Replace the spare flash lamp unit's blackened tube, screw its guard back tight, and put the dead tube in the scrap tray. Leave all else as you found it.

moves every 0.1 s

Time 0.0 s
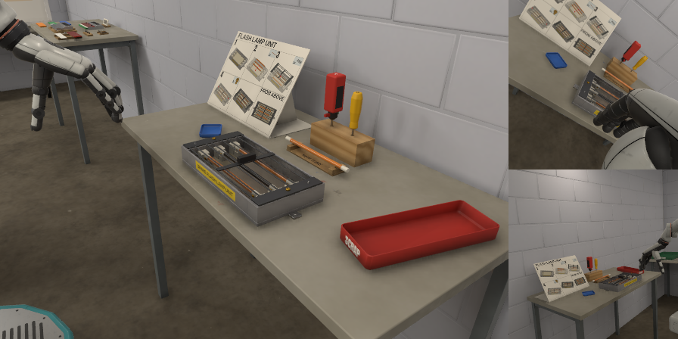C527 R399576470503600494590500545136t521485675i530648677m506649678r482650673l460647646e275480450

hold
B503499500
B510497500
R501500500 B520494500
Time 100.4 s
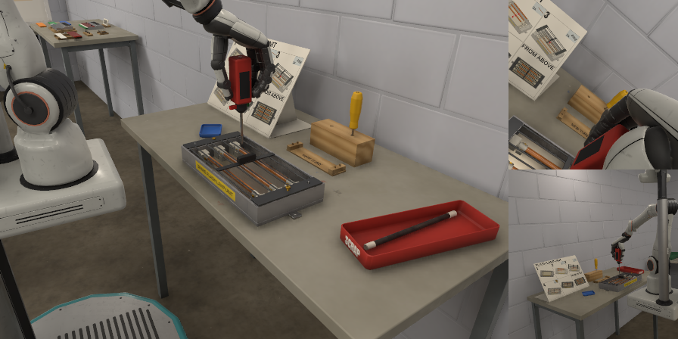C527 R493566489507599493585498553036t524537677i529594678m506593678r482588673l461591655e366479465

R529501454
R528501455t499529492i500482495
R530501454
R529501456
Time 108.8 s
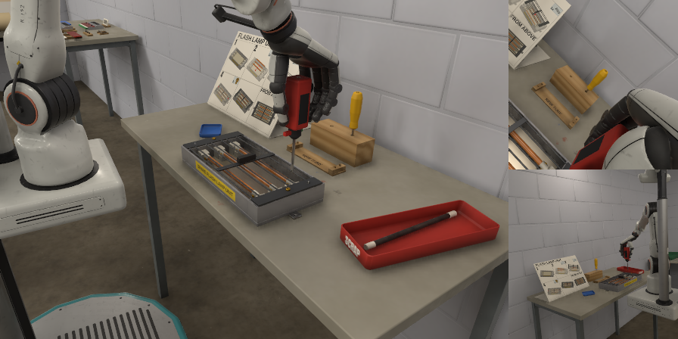C527 R522569460506600493574500568035t526537677i528594678m505593678r482588673l461591655e404479460

R515489536500518499500t499528492i500482495
R518492542500513499500
R520494547500506498500t499528492m501491496
R522497550
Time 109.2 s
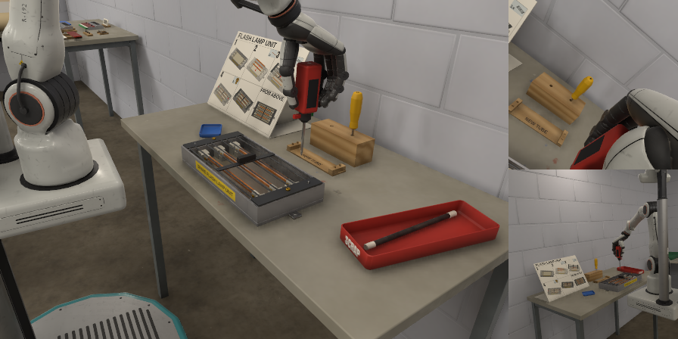C527 R530566478505600492585500552036t525537677i529594678m505593678r482588673l461591655e404479464

R522498550t499527492
R521499550t499528492i500481494
R522499551
R523499551
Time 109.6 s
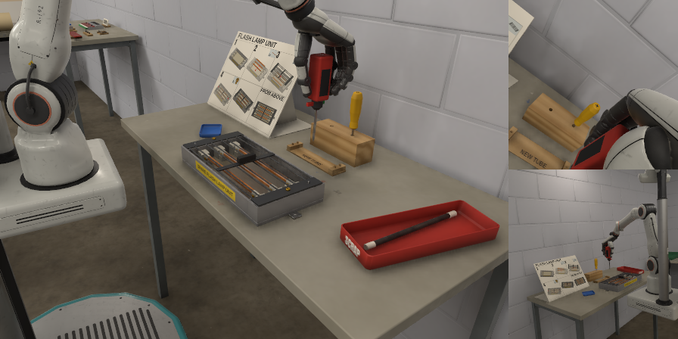C527 R539566500505600492585500552036t523537677i529594678m506594678r482588673l461591655e413481468

R523500550t500530491m501489496
R522500551
R520500550501499499500
R520501549t501531491
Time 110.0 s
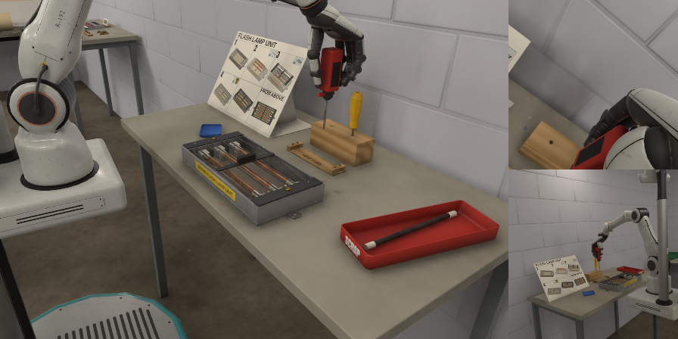C527 R549567522504600492585501553036t522537677i529594678m506594678r482588673l461591655e425487476

R520502546
R517500538
R511498527
R506497514
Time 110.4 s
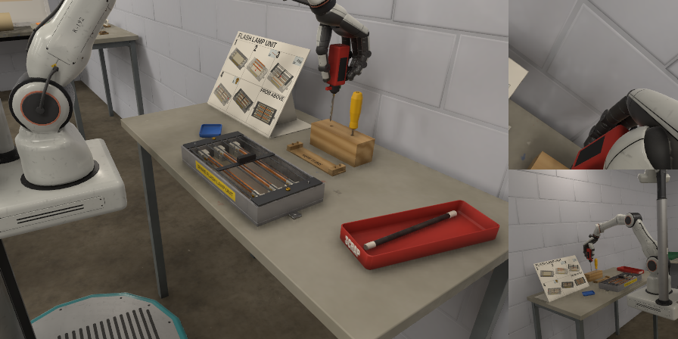C527 R556568539505600492585501553036t522537677i529594678m506594678r482588673l461591655e434493483

hold
R500498500
hold
hold
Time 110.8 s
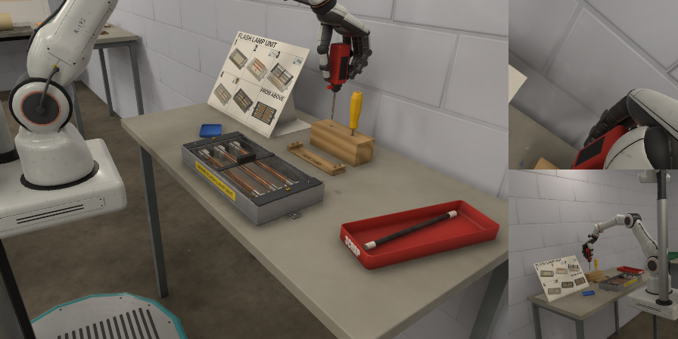C527 R557568540506600492585499553036t522537677i529594678m506594678r482588673l461591655e434494483

hold
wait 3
R499498498
hold
Rt500530491m500489496
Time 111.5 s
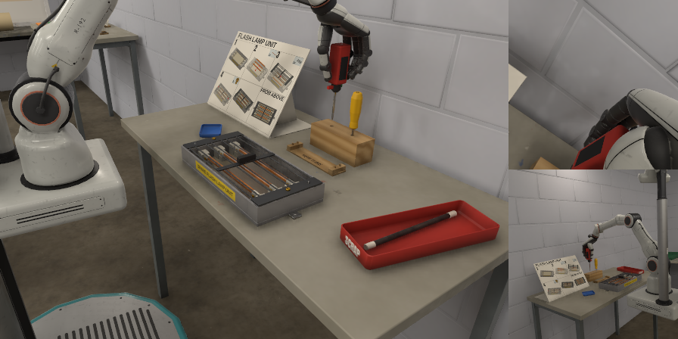C527 R557568540506600493585499553036t522537677i529594678m506594678r482588673l461591655e434494483

hold
hold
R498507499499498499500
R497517499499497498500
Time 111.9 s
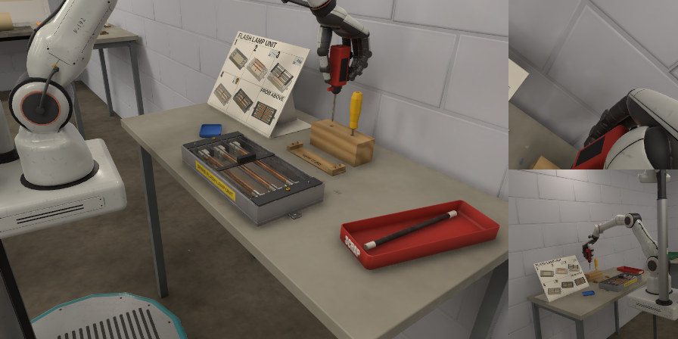C527 R557570540507599492584499555036t522537677i529594678m506594678r482588673l461591655e434494483

R497523499
R498523499
R499526500
R499527500
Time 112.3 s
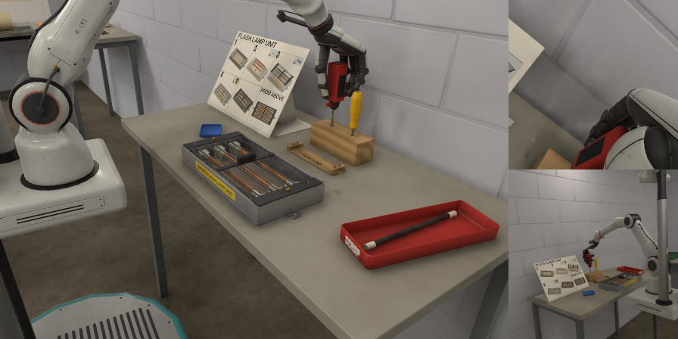C527 R557582540507599492583499555036t522537677i529594678m506594678r482588673l461591655e435494484

R499521500
R499512499
R499505499
hold
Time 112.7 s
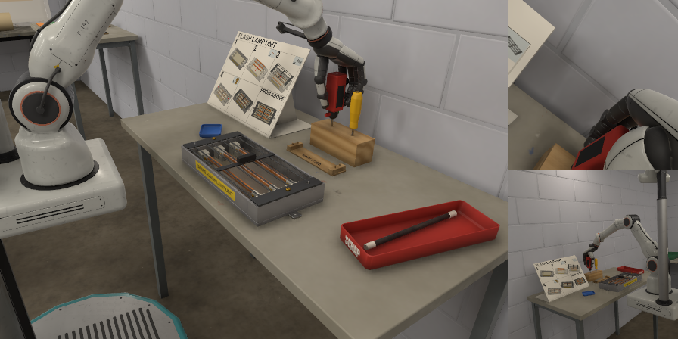C527 R557588540507599492583498555036t522537677i529594678m506594678r482588673l461591655e437496484

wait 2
Rt500516496i500491497m500494498
Rt500501500i500499500m500499500
R500496499t500499500i500501500m500501500r500501500l500501500
R500493498t500499500i500502500m500502500r500502500l500502500
R500482497t500499500i500502500m500502500r500503500l500503500
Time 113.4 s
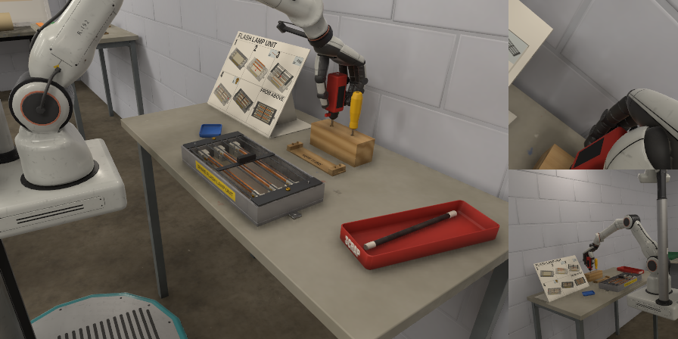C527 R557587540508599492583498555041t522534677i529596678m506596678r482589673l461592655e437495484

R502471493t500498500i500502500m500503500r500504500l500504500
R510462483t500493500i500508500m500507500r500513500l500512500
R518461471t500489500i500513500m500512500r500518500l501517500
R523466460t500485500i500516500m500516500r500518500l501518500
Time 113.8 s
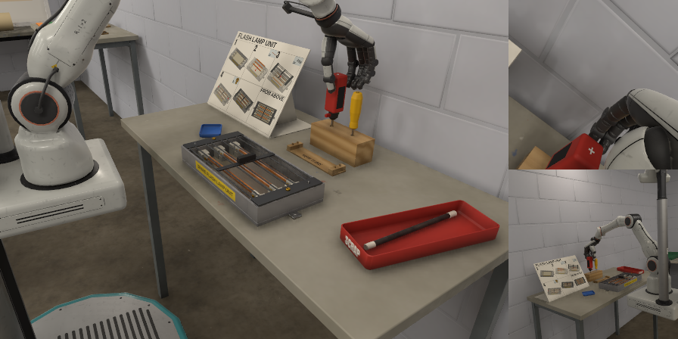C527 R561572533508599492583498555055t521528677i530604678m506604678r482602673l461604656e437495481

R523473452t500486500i500515500m500515500r500516500l500519499
R512479447r500512500
R498481446500500500500l500506500
R485482447l500502500
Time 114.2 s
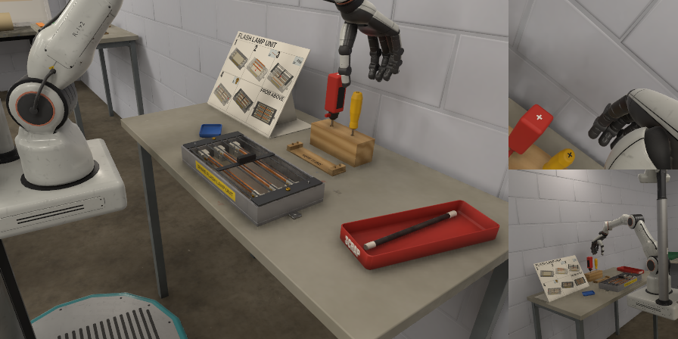C527 R567562511508599492583498555083t521515677i530619678m506618678r482619673l461623655e438495473

R478486451
R480490462
R485494474
R492498488
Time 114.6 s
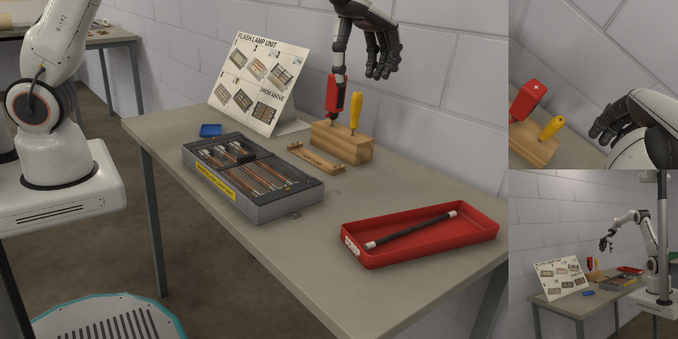C527 R560557494509599493583497555084t521514677i530619678m506619678r482620673l461623655e429489467

R497499497
hold
hold
hold
